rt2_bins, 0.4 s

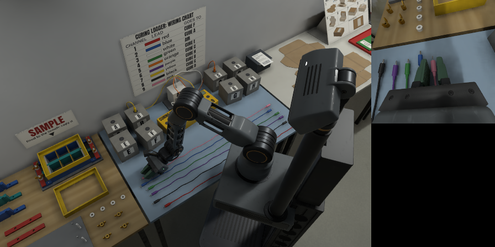R 528 126 24, 52 70 -50, 80 -60 0, 19. Base. Camera 79 667 1242, 24 -57 -78, -94 -34 -4

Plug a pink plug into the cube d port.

0 128 128 128 128 128 128 255 128 128 128
